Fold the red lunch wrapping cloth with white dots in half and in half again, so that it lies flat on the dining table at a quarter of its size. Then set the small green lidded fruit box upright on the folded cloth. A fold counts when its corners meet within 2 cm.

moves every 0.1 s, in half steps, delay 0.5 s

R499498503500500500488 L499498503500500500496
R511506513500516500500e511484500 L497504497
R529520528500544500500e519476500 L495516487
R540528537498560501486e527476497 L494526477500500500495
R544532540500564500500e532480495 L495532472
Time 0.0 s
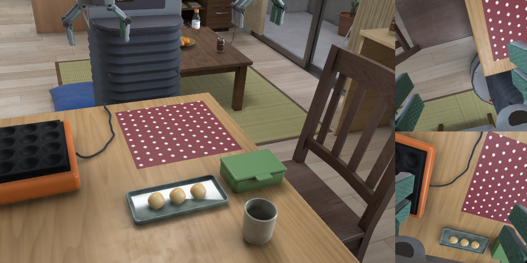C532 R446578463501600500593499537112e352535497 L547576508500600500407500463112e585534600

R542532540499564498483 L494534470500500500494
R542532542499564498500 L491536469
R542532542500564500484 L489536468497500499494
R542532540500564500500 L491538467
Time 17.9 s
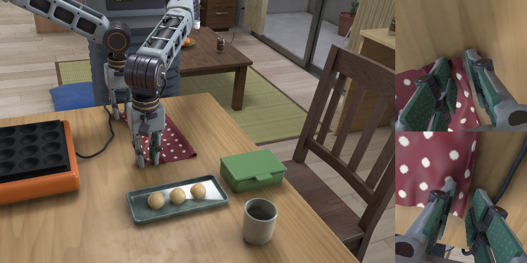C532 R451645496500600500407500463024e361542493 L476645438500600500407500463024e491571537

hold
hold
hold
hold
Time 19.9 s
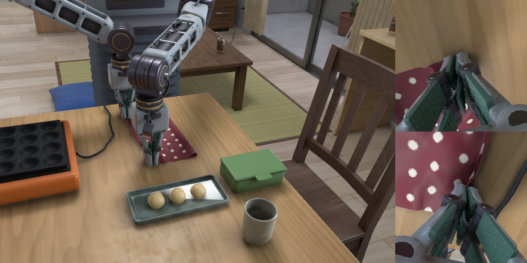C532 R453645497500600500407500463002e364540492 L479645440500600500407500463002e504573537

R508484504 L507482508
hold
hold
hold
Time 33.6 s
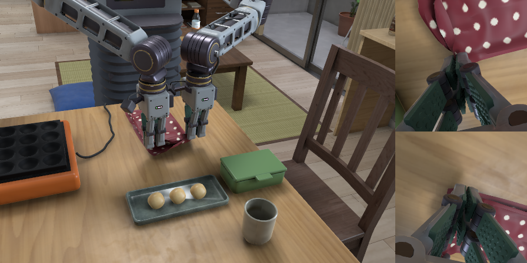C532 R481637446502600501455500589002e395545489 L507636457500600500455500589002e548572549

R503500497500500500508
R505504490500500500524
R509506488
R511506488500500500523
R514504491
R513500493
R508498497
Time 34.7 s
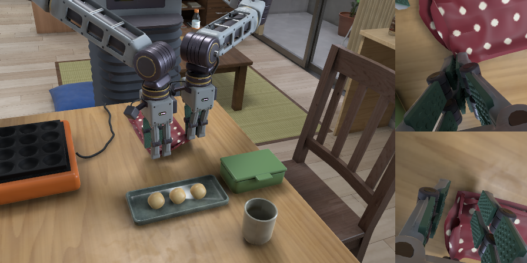C532 R484639442502600502455499589040e400548490 L507636457500600500455500589002e548572549

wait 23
R499502509498500501497
R498510513498500501496
R500518511
R500522506
R499520504
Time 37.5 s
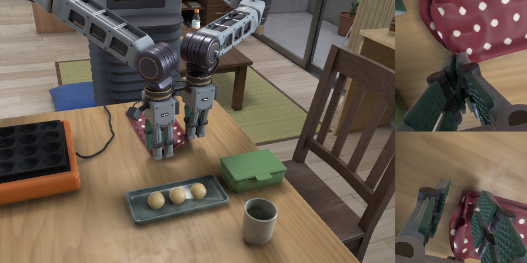C532 R485639442502600502455499589040e400548490 L507636457500600500455500589002e548572549

R499516503
R499510503499500498500
R499508503
hold
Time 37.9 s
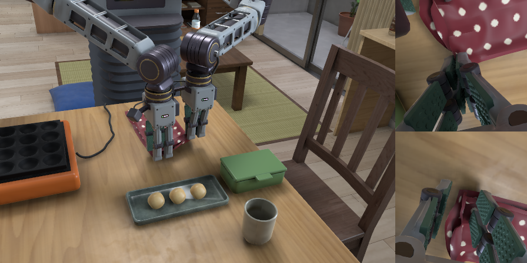C532 R485642443502600501455500589036e401550490 L507636457500600500455500589002e548572549

hold
R498510505500500500493
R496510508500500500486
R495508510
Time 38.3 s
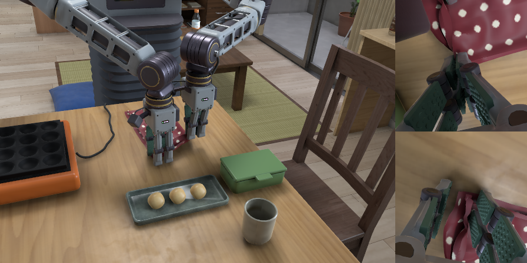C532 R485645443502600501455500589036e401551490 L507636457500600500455500589002e548572549

R494508508497500499492
R494508508
R494508508499500498493
R494508508500500500493
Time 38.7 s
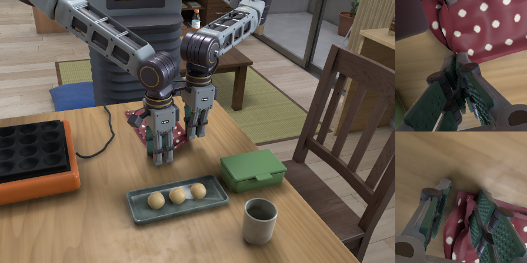C532 R485645444502600502455499589029e401551490 L507636457500600500455500589002e548572549

R494506508
R494504508500500500495
R495502510
R494502508
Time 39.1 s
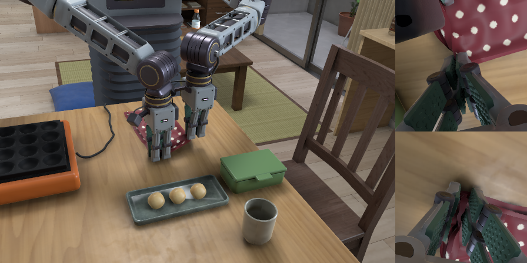C532 R484645445502600501455500589012e399550490 L507636457500600500455500589002e548572549

R494500508
R496492508
R498482505
R498472505
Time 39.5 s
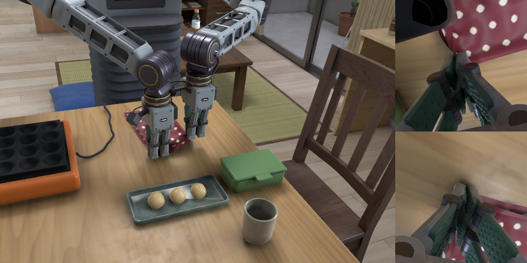C532 R484645446502600501455500589002e398550489 L507636457500600500455500589002e548572549

R497466510e501482502
R497464510
R496466508
R496480508
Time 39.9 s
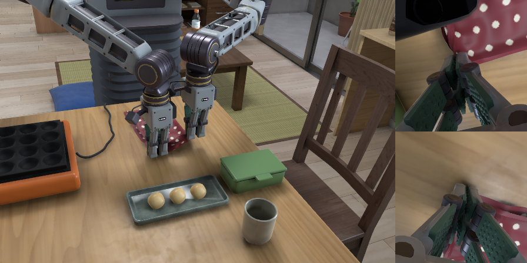C532 R483645447502600501455500589002e397549489 L507636457500600500455500589002e548572549

hold
hold
hold
R493482515497500499500 L493480517
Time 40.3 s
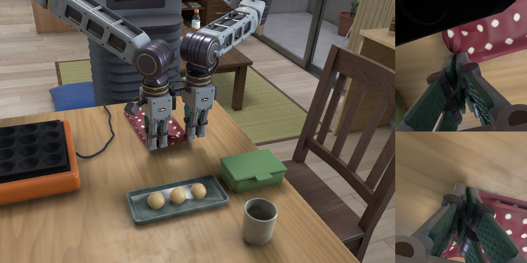C532 R482638449502600501455500589002e395544490 L507636457500600500455500589002e548572549

R485466531 L484462533497500499500
R479452543497500499500 L479444548495500498500
R474446552497500499500 L474436558e532474518
R472442559495500498500 L469432564497500497500
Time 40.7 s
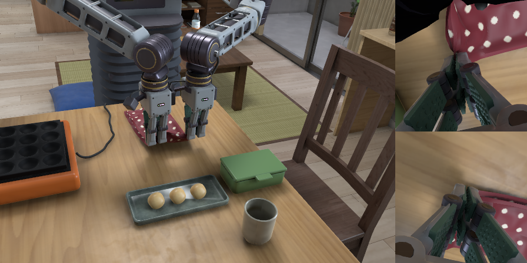C532 R482637449502600501455500589002e395543490 L507636457500600500455500589002e548572549

R471440563495500498500 L466432567495500498500
R468442566495500498500 L468436571494500496500
R468448566494500496500 L468442573494500496500
R470472566492500496500 L468472571494500496500
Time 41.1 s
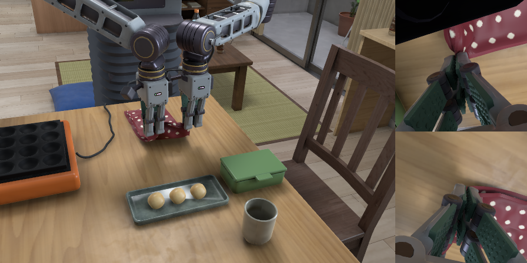C532 R479629456503600499455502589002e386535491 L503627465501600497455503589002e556568554

R472498561490500497500 L468502566492500494500
R477516550492500496500 L473522556492500494500
R482522540494500496500e487494505 L479528543492500496500e508508510
R489516523495500498500 L490518525
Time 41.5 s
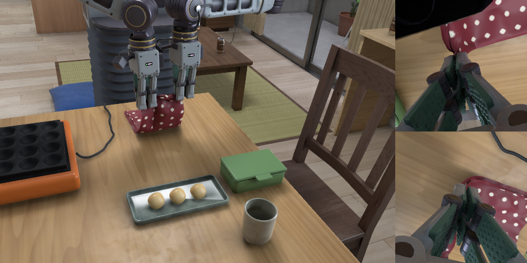C532 R472617470506600494455508589002e373525494 L496613480504600492455509589002e563563559

R497502510 L497504510
hold
hold
hold
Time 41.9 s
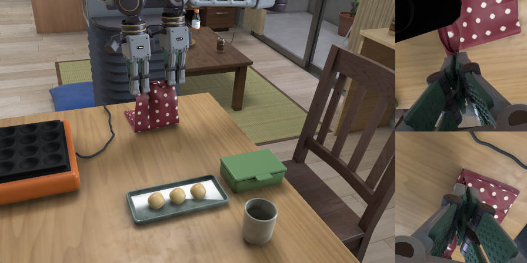C532 R467617482510599487455516588002e367523497 L490615493508599485455517588002e566565562

hold
hold
hold
hold
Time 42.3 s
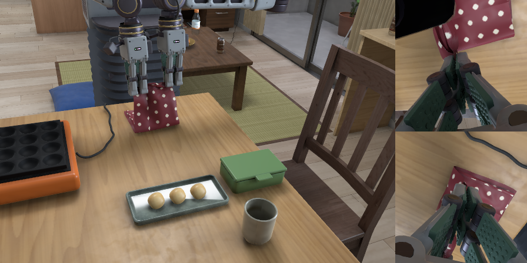C532 R466619483510598486455517588002e367522497 L489616495508598484455517588002e566565562

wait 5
R491508518490500495500 L491504522492500496500
R485518531482500491500e481510500 L482512538485500493500
R488514527487500492500e484518497 L484510533487500494500
R493508515494500496500e492516496 L493506517494500496500
R498504507496500499500e496512495 L498506507497500497500
R498506507496500499500 L498506507497500497500
R500506513497498497500e494524494 L497504510495500498500
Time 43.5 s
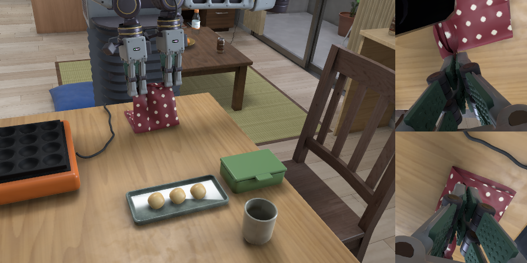C532 R464621486513597479456525586002e365523497 L487618499510597479456524587002e567566563

R505506520497496497500e484560484 L497502510
R504506518497496497500e476588481 L497504510497500499500
R499506509497500497500e474596486 L496504508495500498500
R491504499495504498500e470594494 L496504508495500498500
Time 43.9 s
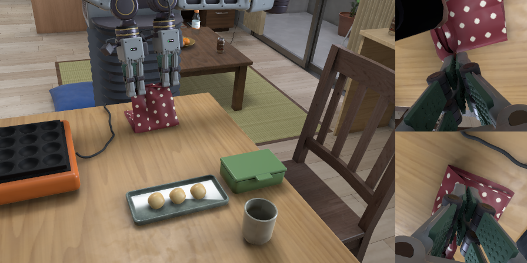C532 R463623489515596475457529585002e363525497 L486620501513596475457528586002e567566563

R489504498493504498500e472574499 L497504510495500498500
R492504503493500498500e485544501 L497504510
R496504508495500498500e492528501 L497506510497500497500
R499502509495500498500e492524501 L496504508495500498500
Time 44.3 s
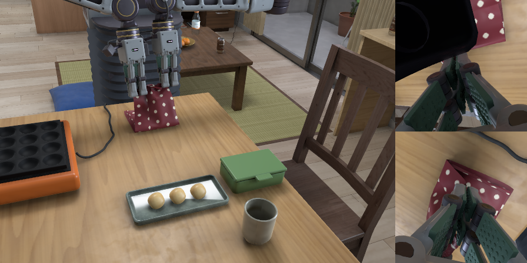C532 R464625492517595474456531584002e358541493 L485621503514595472457531585002e567567563

R497506510495500498500e494530500 L497506510495500498500
R496512512494500496500e489550504 L496510512492500496500e500502500
R495512515492500494500e484568510 L494514513490500497500e495502498
R493518517490500495500e485574512 L493520515492500494500e495510498
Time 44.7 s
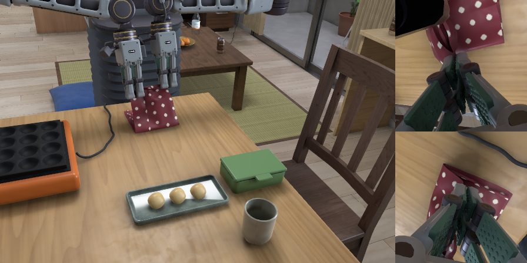C532 R462626491518593469458536583002e353552494 L484623504516594469458535584002e567567563

R493518515490500495500e486566515 L493520517492500494500
R495516515490500495500e486556515 L493520517490500495500
R493520517488500496500e488562519 L491524518488500496500
R493528522487500494500e483566525 L490532520487500494500
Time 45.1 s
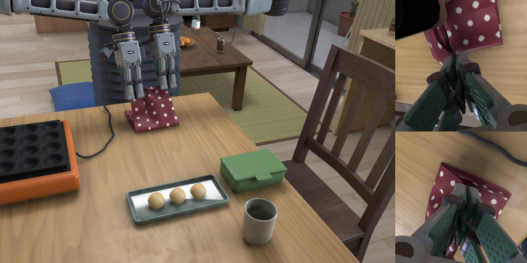C532 R461629494521592466459540582002e351563495 L483626506518592464458540582002e566568563

R492534524485500493500e481568530 L491540522487500492500
R491532522487500492500e482560532 L491540518487500492500
R491528518490500495500e484544527 L495534515490500495500
R495518510e491524516 L499520509495500498500
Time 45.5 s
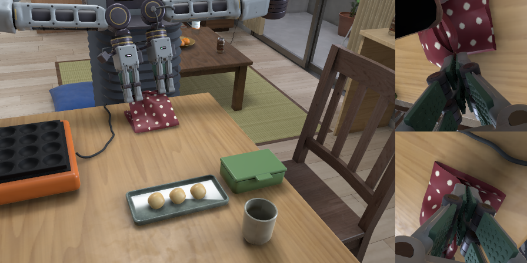C532 R459633497524588459460548578002e348577499 L482631510521588457460548578002e565571562

R499504504497500499500
hold
hold
R501498502
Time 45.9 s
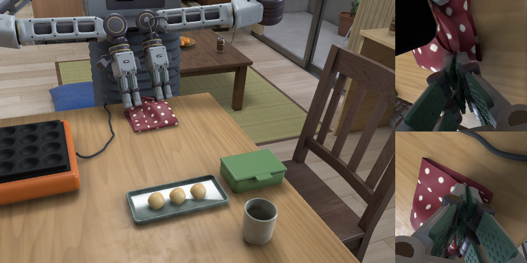C532 R457641501528583451463556574002e344589505 L480640513526582450463557573002e562575560

L499498503
hold
R503500501
hold
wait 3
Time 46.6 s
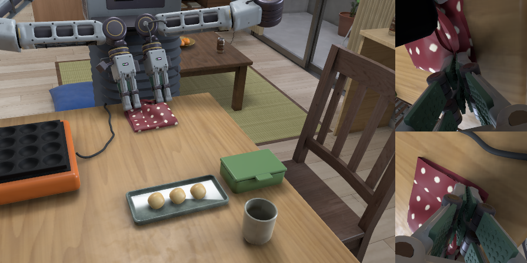C532 R457642501528582450463557573002e343590506 L480641514526582449463557573002e562576560

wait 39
R499492503500500500510 L501492502498500501510
R497488503500500500520 L501488502498500501520
R497486503 L499486504
R496488506500500500509 L496488508502500499504
R493486515505500502500 L493486515505500502500
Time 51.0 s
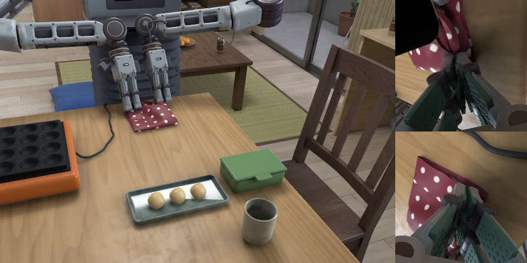C532 R457642501528582450463557573002e344591506 L480641514526582449463557573002e562576560

R488484525510500505500 L490484525510500505500
R485480535513500508500 L486482532515500507500
R483476536519500510500 L484476533519500510500
R486462526524500513500 L490462527524500513500
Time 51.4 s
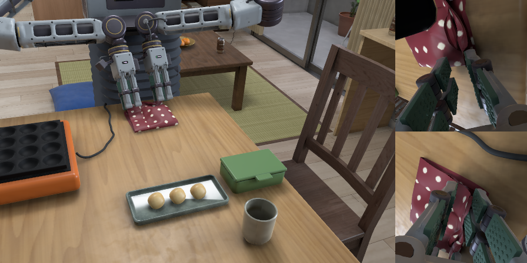C532 R456640502528582450463557573024e343590506 L479639514526582449463557573024e562575560

R491450516527500516500 L495450517526500514500
R498446505527500516500e523472475 L500446506525500512500
R500448500524500513500 L505448502523500511500
R502466499515500507500 L504468501515500507500
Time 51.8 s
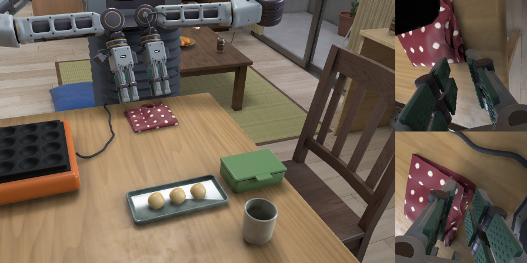C532 R453636508524588459460547579024e342588506 L476635520521588458460547579024e563575561

R501486502
hold
L499496503
R504500499501500502491 L502498499501500502491
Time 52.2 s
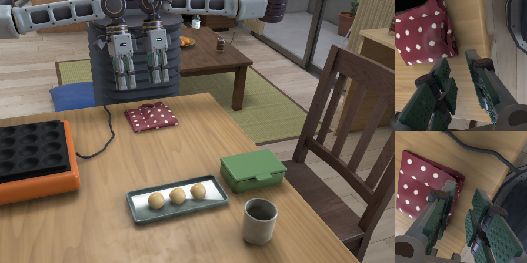C532 R452626510514596477456527586024e346583501 L476624523512596476457527586024e566572563

R514510485511500507500 L510510481511500507500
R525520468524500513488 L520522466524500513484
R530524458529500517500 L525526455531498515500
R528526458529500517492 L525528455531498517494e499512503
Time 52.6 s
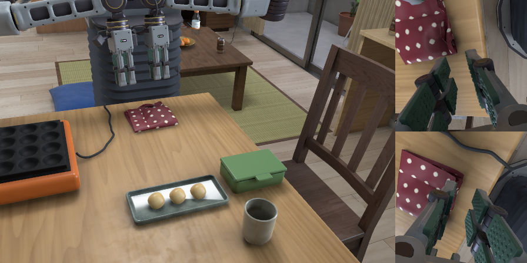C532 R452624510513597480456524587024e347583501 L476623522511597479456524587024e566572563

R525530464526500514500 L521530463527500516500
R522534471521502512500 L518536468521500512500
R513546483511502507500 L510548481511500507500
R506556494503500501500 L504556492
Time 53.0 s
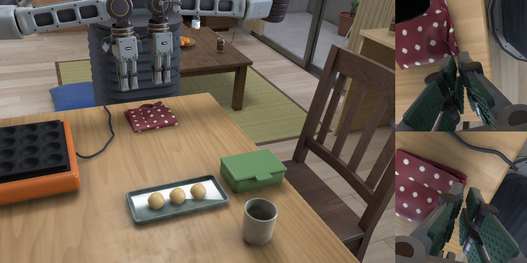C532 R456628503505600495455506589008e354584498 L480628516504600494455507589006e567575565

R500550500 L502548499
R498534501497500499510 L501534502499500498510
R497516503497500499509 L499516504497500499509
R496502508495500498519 L496502508495500498519
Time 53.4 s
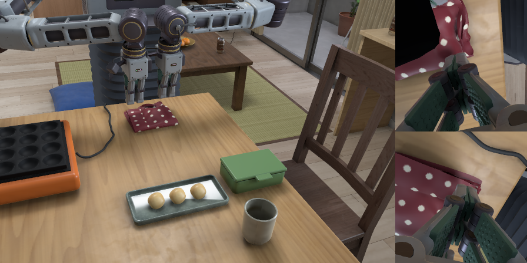C532 R461637496496599512455487589000e363588497 L484637508494599511455487588000e565579565

R495504510495500498500 L496502512495500498500
R493504515495500498526 L493500515495500498526
R493506515495500498500 L493502515495500498500
R491506516497500499516 L495502515497500497515
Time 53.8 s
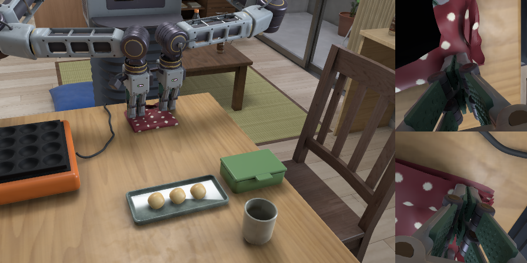C532 R461645497496599511455488588009e363590498 L484644508495599510455488588008e565582566

R490506519500500500500 L494502519
R490508519500500500520 L492504520499500498520
R490508519 L493504517
R491508516500500500500 L495504515
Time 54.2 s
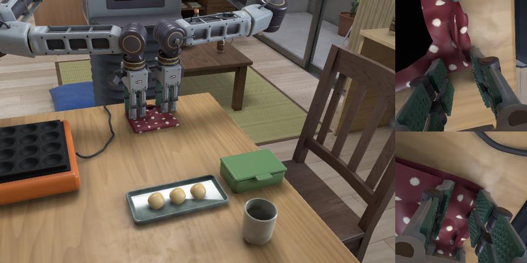C532 R460644499499600506455494589034e360590499 L482644510496600506455493589034e565582566

L496504512
R496504508 L498502507
R498494507 L500492506
R498480505 L499476504
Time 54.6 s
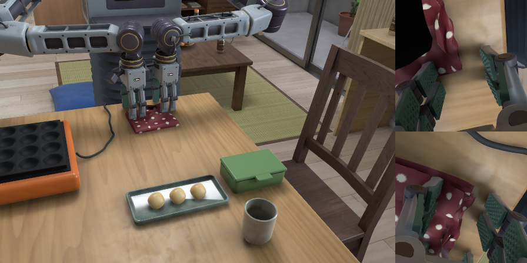C532 R458645502499600505455495589062e358591500 L481645514497600504455495589063e566582567

R499456503 L501454502e504476492
R499436503 L501436502
R499426503 L501426502
R501430502 L499430503
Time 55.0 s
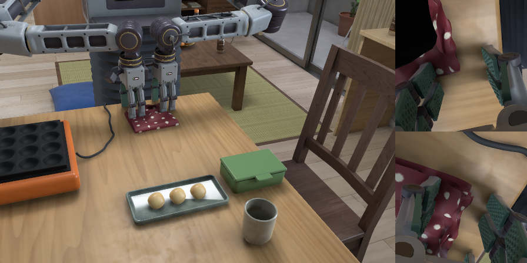C532 R458645503500600504455496589062e357591500 L480644515497600504455495589062e566582567

R501458502 L499458503
R501484502501500502500
hold
L501498502
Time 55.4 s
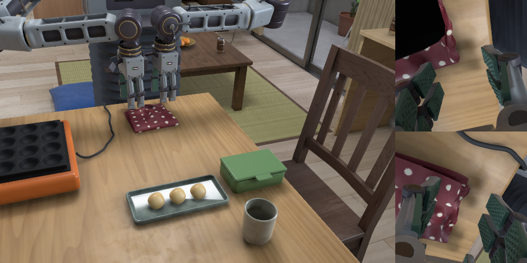C532 R457633503500600505455495589062e358587498 L480632515497600505455495589062e567577566

hold
hold
R488492496 L528484507
R477486489 L556472508498496501500
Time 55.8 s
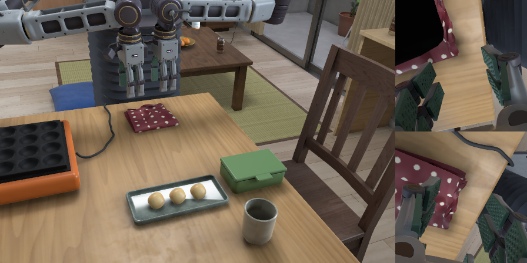C532 R457627503499600506455494589062e359585497 L480627515497600505455494589062e567575565

R470482487 L563476480494482502500
R468482488e468480505 L557490446492470501500
R466482482 L554496424492466501500
R465480478498500501500 L551496416491464503497e499494498
R463482479 L552496418489464504500e499494498
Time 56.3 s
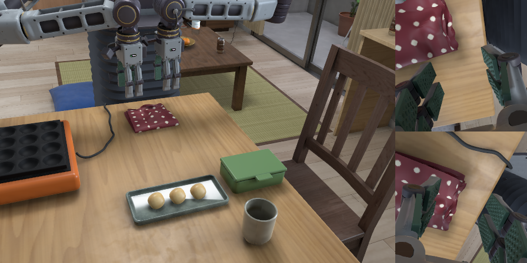C532 R455626502499600506455495589062e356584497 L486624515497600504454495588062e571573569

R460480478 L552494418488464502500e495496493
R460480478497500499500 L552494418488464502500
R460482478 L551494416488466502500
R460482476 L553494416488464502500
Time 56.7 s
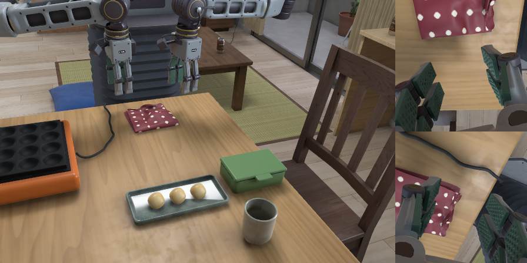C532 R447623498499600505455495589062e349580499 L498623500495600498433498574060e573572572

R460482476498500501500 L553496416488464502500
R460480478 L554496418488464502500e481496475
R460480478 L554494418487464500497e478494474
R462480477498500501500 L552492418487466500500e472496469
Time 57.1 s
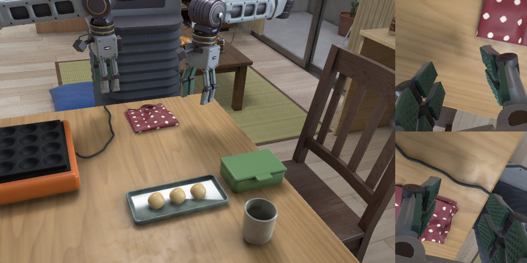C532 R439619492500600503455497589062e340576503 L510622482495599489416502554059e572572570

R462480477 L551494416488464502500e467496467
R463482479498500501500 L551494416486464503500
R463482479 L554494418487464500500
R467482480497500499500 L553494420488466502500
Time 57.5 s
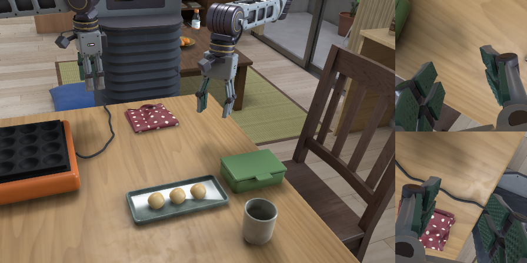C532 R430615487500600503454497589062e333573507 L522622463497598480404503529059e568571565

R471484483 L548494424488468502500
R476488487 L540494437489472500500
R481488490 L528494454491480499500
R488490496 L515494478494490500500
